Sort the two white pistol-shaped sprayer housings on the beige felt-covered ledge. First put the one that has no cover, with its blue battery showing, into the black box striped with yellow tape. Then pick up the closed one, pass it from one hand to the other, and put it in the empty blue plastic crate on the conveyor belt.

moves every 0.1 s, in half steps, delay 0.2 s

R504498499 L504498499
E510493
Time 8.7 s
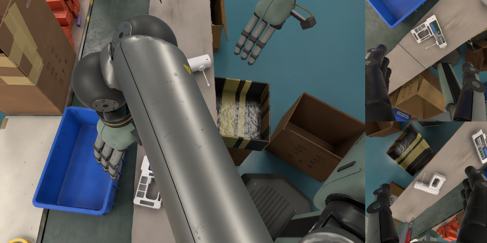C565 R556630369500600500429500430126t500425645i523574647m500574647r477574647e631560374 L477630297500600500571500570126t500576645i523426647m500426647r477426647e517559233

E536475
E569452
E596433
R502500499 L502498499 E607426
E597433
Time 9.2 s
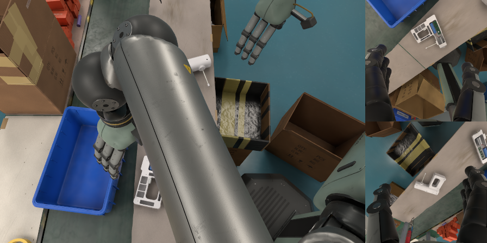C565 R556630369500600500429500430126t500425645i523574647m500574647r477574647e631560374 L477630297500600500571500570126t500576645i523426647m500426647r477426647e517559233

E568453
hold
hold
hold
hold
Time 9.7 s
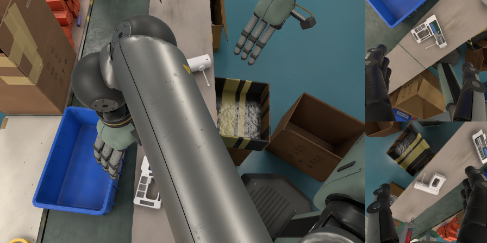C565 R556630369500600500429500430126t500425645i523574647m500574647r477574647e631560374 L477630297500600500571500570126t500576645i523426647m500426647r477426647e517559233

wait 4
L500496498502498500500
L496492494504494500500
L492490488506488500500e504498488
L488488484508484500500e506498482
L484484480512482498500e506500476
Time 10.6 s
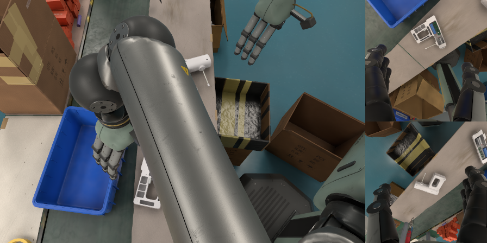C565 R556630369500600500429500430126t500425645i523574647m500574647r477574647e631560374 L476630296500600501570499572126t500576645i523426647m500426647r477426647e517560232

L480482476514478498500e508502468
L478480472516474496500e508502462
L474478466518470494500e508504456
L472478462520468494500e510508452
L472478458524466492500e512512446
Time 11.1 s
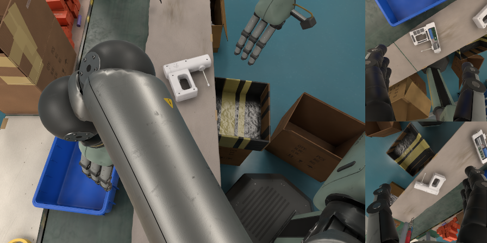C565 R556630369500600500429500430126t500425645i523574647m500574647r477574647e631560374 L471626291501599513555489583126t500576645i523426647m500426647r477426647e520559223

R504498500 L472478456526464490500e513514442
L470478450528462486500e513518438
L470482448528462484500e511526438
L473484444530462482500e511532436
L475488444532464478500e513538434
